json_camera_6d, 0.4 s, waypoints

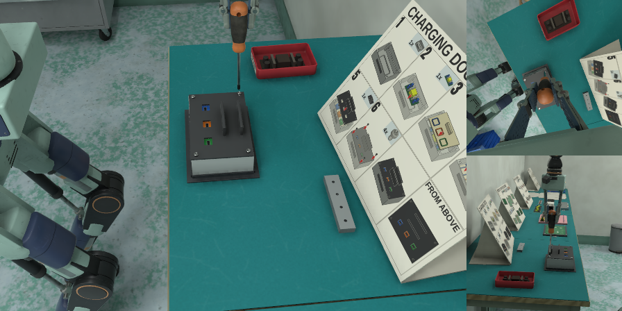R 11 -263 846, 0 68 74, 100 2 -2, 31. Base. Camera 687, 0 -68 -74
{"arm": {"position": [0.011, -0.263, 0.846], "rotation": [0.028, -0.736, 0.677, 1.000, 0.019, -0.021], "gripper": 0.031}, "base": [0.000, 0.000, 0.000]}

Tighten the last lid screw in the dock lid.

{"arm": {"position": [0.008, -0.260, 0.844], "rotation": [-0.783, -0.455, 0.424, 0.622, -0.577, 0.530], "gripper": 0.000}, "base": [0.000, 0.000, 0.000]}
